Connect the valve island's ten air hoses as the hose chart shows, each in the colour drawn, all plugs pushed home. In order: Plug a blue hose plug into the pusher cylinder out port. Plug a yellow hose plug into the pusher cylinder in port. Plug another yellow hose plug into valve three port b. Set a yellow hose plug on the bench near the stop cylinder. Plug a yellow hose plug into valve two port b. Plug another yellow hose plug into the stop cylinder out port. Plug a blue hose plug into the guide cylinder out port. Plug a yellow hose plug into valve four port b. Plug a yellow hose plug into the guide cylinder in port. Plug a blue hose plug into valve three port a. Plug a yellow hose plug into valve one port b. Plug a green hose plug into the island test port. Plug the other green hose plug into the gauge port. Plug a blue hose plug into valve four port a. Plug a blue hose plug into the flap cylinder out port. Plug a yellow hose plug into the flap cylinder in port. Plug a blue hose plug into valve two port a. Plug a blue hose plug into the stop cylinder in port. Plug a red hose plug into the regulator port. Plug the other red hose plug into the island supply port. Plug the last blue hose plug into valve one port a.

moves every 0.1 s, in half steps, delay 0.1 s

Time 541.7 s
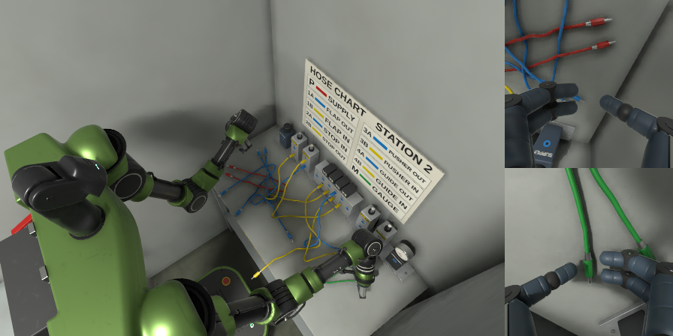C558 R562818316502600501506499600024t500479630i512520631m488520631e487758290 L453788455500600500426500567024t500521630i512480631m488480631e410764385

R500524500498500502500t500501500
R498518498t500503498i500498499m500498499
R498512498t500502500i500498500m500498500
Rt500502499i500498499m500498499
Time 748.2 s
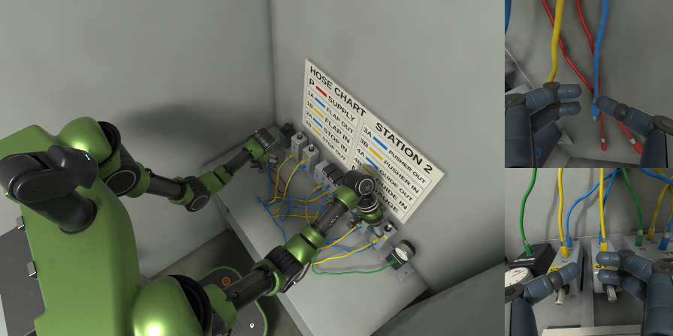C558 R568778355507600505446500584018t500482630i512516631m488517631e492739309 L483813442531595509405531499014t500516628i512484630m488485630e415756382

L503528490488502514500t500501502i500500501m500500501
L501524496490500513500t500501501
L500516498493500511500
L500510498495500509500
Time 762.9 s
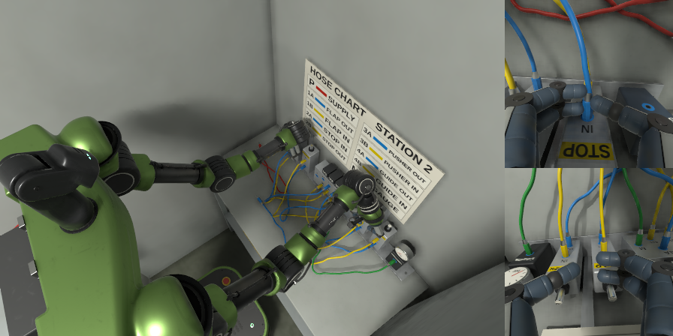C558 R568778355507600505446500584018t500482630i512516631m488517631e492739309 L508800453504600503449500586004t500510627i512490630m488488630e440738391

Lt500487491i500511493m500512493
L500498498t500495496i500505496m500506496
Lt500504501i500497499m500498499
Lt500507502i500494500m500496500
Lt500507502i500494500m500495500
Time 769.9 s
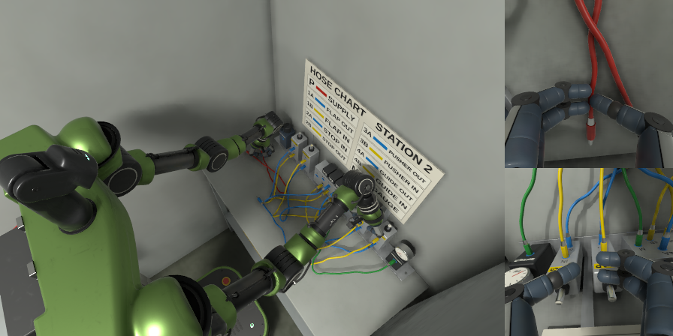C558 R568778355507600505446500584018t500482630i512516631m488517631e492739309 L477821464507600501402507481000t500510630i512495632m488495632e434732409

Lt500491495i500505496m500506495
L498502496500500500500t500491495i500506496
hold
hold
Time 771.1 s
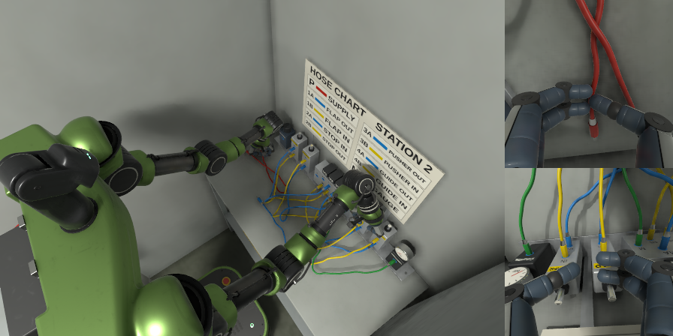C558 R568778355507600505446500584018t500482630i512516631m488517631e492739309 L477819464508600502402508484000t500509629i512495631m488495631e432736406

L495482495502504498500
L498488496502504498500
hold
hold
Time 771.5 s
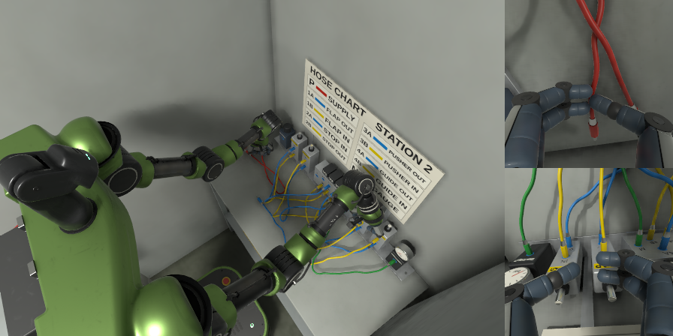C558 R568778355507600505446500584018t500482630i512516631m488517631e492739309 L476816463510599503401510488000t500509629i512495631m488495631e429740403

hold
L498492496500504500500
L498488496500510502500
L497484494502520504500
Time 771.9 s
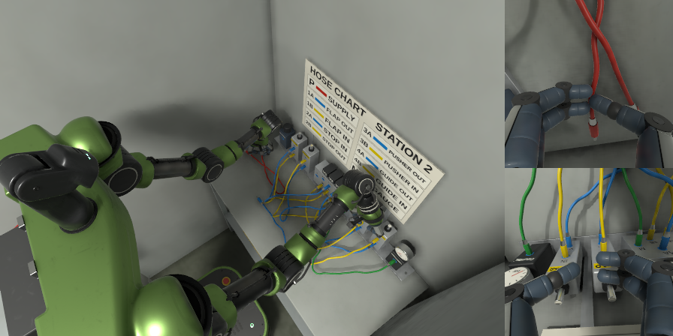C558 R568778355507600505446500584018t500482630i512516631m488517631e492739309 L476815463510599503401510490000t500509629i512495631m488495631e429740403

L497482490503528506500
L495480491505532505500
L495480491505532505500
L497482492504534503500
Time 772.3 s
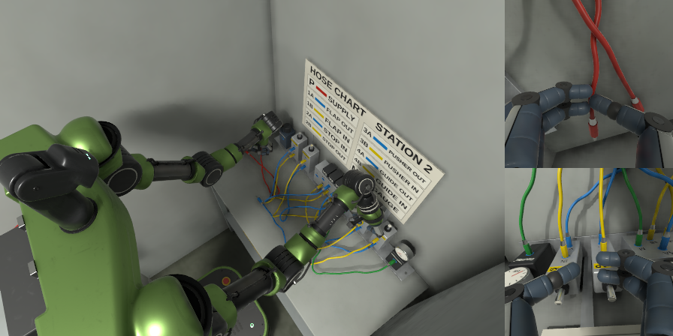C558 R568778355507600505446500584018t500482630i512516631m488517631e492739309 L476812462507600503400507507000t500509629i512495631m488495631e428743400

L499484492504534503500
L499484494504534501500
L499486494504532501500
L501486494504532501500
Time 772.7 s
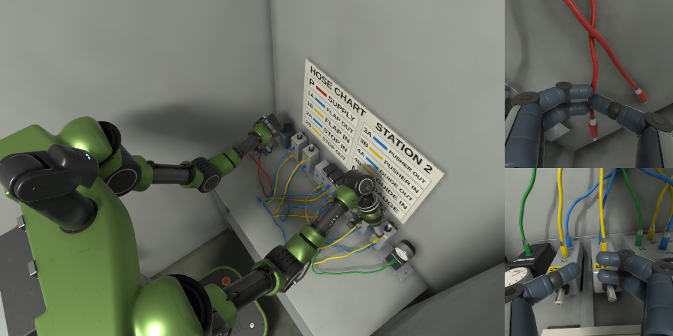C558 R568778355507600505446500584018t500482630i512516631m488517631e492739309 L476810461506600504404505528000t500509629i512495631m488495631e426746396

L501488494504534501500
L503488496504534500500
L503488496504534500500
L503488496504532500500
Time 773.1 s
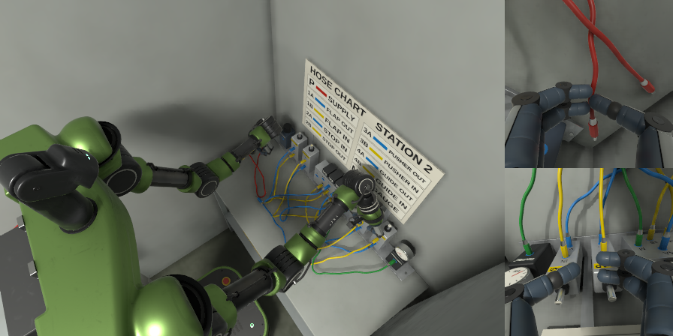C558 R568778355507600505446500584018t500482630i512516631m488517631e492739309 L477808461507600505412504547000t500509629i512495631m488495631e423749392

L506490497504534500500
L504492498504534500500
L504492498504534500500
L504492498504532500500
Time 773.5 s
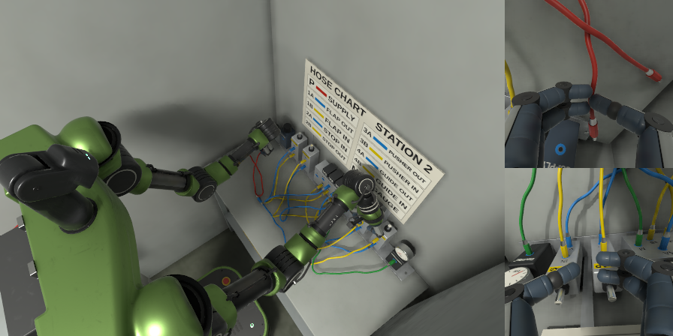C558 R568778355507600505446500584018t500482630i512516631m488517631e492739309 L478806461508599506424503565000t500509629i512495631m488495631e421751389

L506494497504532500500
L506496497502534500500
L508498499502534500500
L508500501504534500500
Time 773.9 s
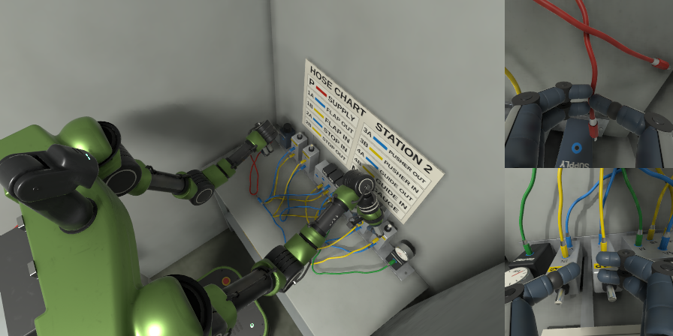C558 R568778355507600505446500584018t500482630i512516631m488517631e492739309 L479806461510599505439502579000t500509629i512495631m488495631e419753387

L510500501504532498500
L510498501504530498500
L508498501502524498500
L506498501502518500500
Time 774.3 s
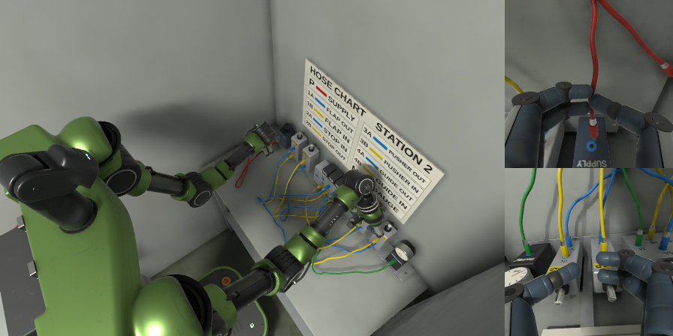C558 R568778355507600505446500584018t500482630i512516631m488517631e492739309 L481806461511599505456500590000t500509629i512495631m488495631e417754385

L502498500502512500500
L502498500502508500500
hold
hold
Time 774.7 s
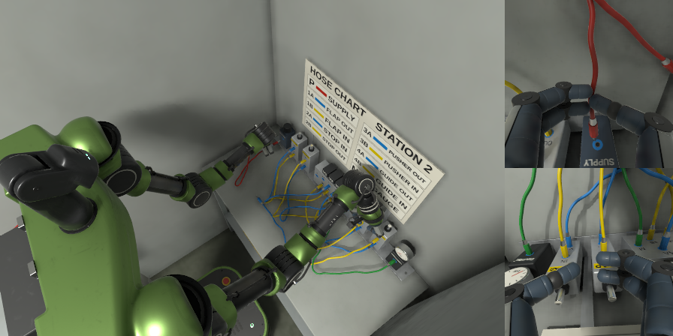C558 R568778355507600505446500584018t500482630i512516631m488517631e492739309 L482806461512599505463500593000t500509629i512495631m488495631e416754385

hold
hold
L500500502500496498500
L503502506500494498500
L507502507
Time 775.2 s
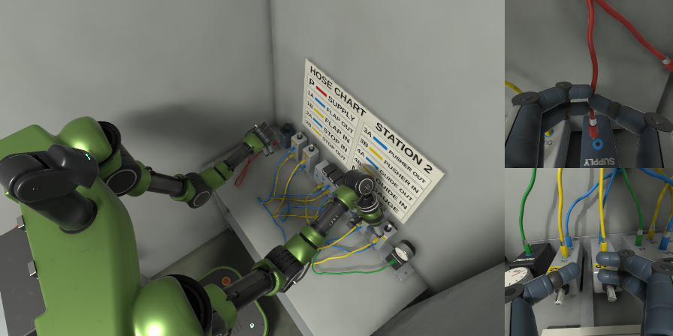C558 R568778355507600505446500584018t500482630i512516631m488517631e492739309 L482806462512599505463500593000t500509629i512495631m488495631e416754385

L509502507
L511500505
L511498505
L508498503
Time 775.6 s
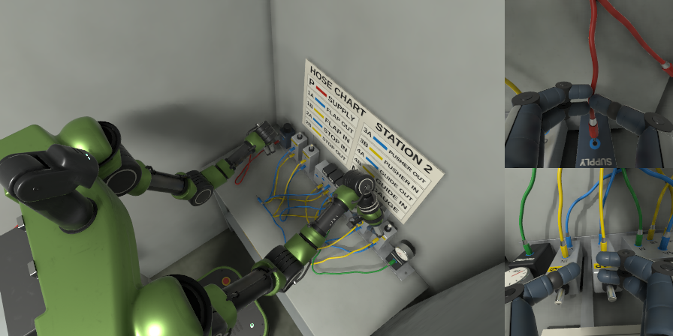C558 R568778355507600505446500584018t500482630i512516631m488517631e492739309 L484807463512599505461500592000t500509629i512495631m488495631e418753387

L506496503
L504498503
L504496503
L506496503
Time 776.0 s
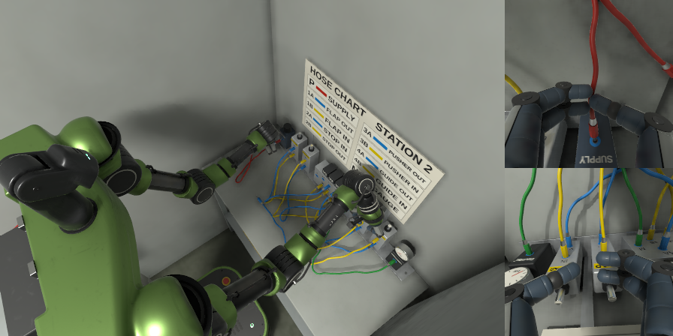C558 R568778355507600505446500584018t500482630i512516631m488517631e492739309 L485807464512599505461500592000t500509629i512495631m488495631e419752388

L508496503
hold
hold
hold
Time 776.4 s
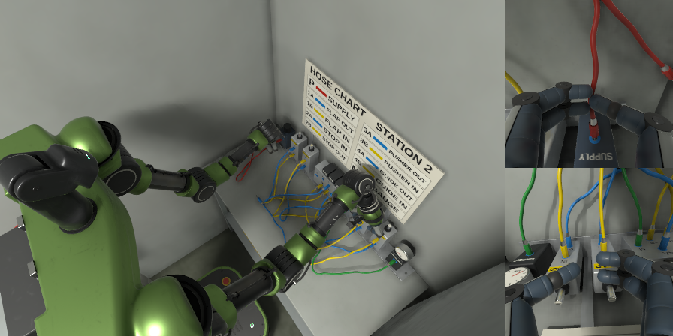C558 R568778355507600505446500584018t500482630i512516631m488517631e492739309 L486806465512599505461500592000t500509629i512495631m488495631e421751389

L502498502
hold
hold
hold
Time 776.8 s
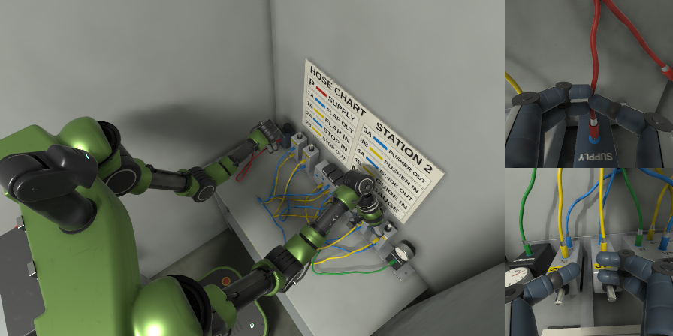C558 R568778355507600505446500584018t500482630i512516631m488517631e492739309 L487807465512599505461500592000t500509629i512495631m488495631e421751389

L502496502502498498500
L504496501t500495497i500503498m500504498
L506498503500494500500t500501499i500496499m500497499
L509498505500492500500t500502500i500495499m500495499
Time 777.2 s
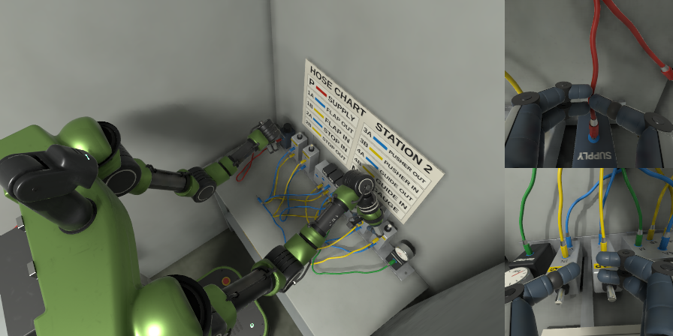C558 R568778355507600505446500584018t500482630i512516631m488517631e492739309 L487807465513599506460500592000t500509629i512494631m488495631e421751389

L513498510500486500500t500507500i500491499m500490499
L518498514500482500500t500505501i500495500m500494500
L520498514500480500500t500506500i500494500m500494500
L520496514500482500500t500503500
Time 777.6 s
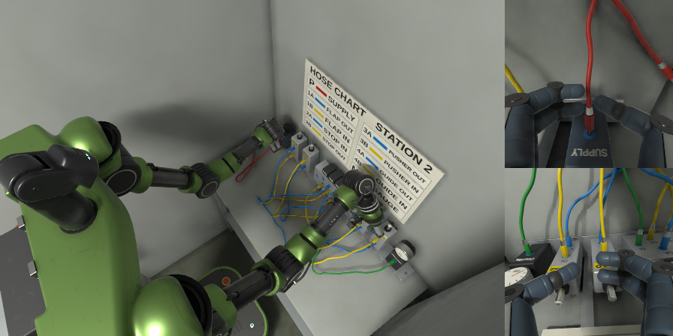C558 R568778355507600505446500584018t500482630i512516631m488517631e492739309 L490807468512599507450500587011t500515629i512486631m488486630e426747392

L520496514500488500500i500498500
L520496514
hold
hold
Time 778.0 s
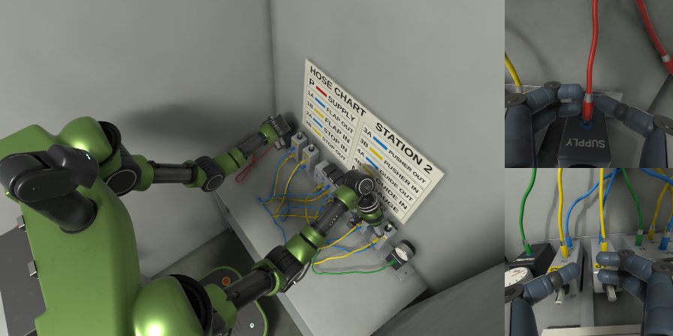C558 R568778355507600505446500584018t500482630i512516631m488517631e492739309 L494806471512599507446500584015t500517629i512484630m488484630e430743396

L500498498
hold
hold
hold
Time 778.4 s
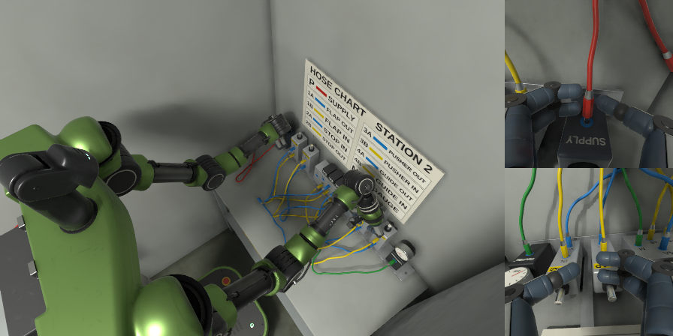C558 R568778355507600505446500584018t500482630i512516631m488517631e492739309 L494806471512599507446500584015t500517629i512484630m488484630e430743396

hold
hold
L498498498
hold
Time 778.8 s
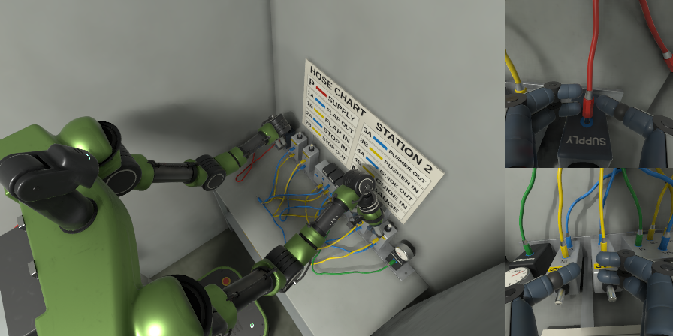C558 R568778355507600505446500584018t500482630i512516631m488517631e492739309 L494806471512599507446500584015t500517629i512484630m488484630e430743396

hold
hold
hold
hold
hold
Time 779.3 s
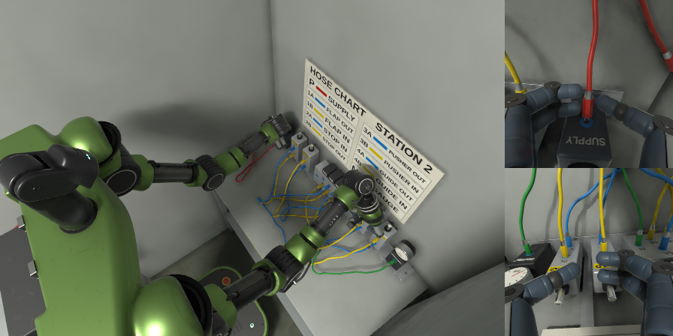C558 R568778355507600505446500584018t500482630i512516631m488517631e492739309 L494806471512599507446500584015t500517629i512484630m488484630e430743396

hold
hold
hold
hold
hold
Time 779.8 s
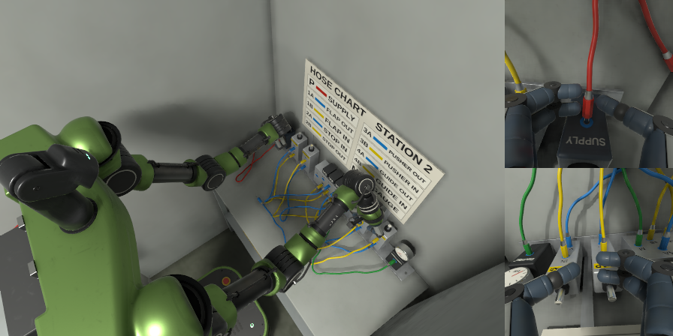C558 R568778355507600505446500584018t500482630i512516631m488517631e492739309 L494807471512599507446500584015t500517629i512484630m488484630e430743396

hold
hold
hold
hold
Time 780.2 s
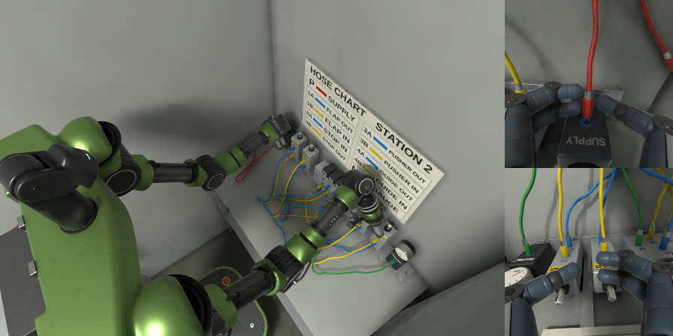C558 R568778355507600505446500584018t500482630i512516631m488517631e492739309 L494807471512599507446500584015t500517629i512484630m488484630e430743396

hold
hold
hold
hold
hold
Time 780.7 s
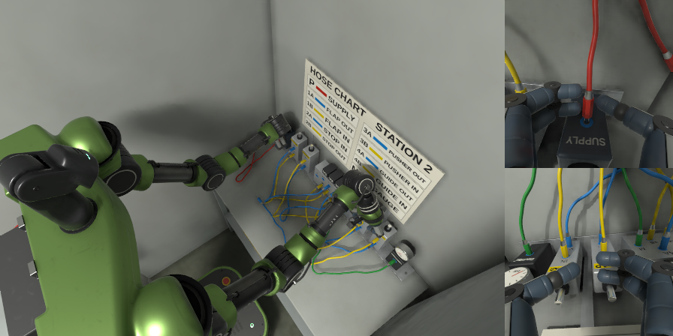C558 R568778355507600505446500584018t500482630i512516631m488517631e492739309 L494806471512599507446500584015t500517629i512484630m488484630e430743396

hold
hold
hold
hold
hold
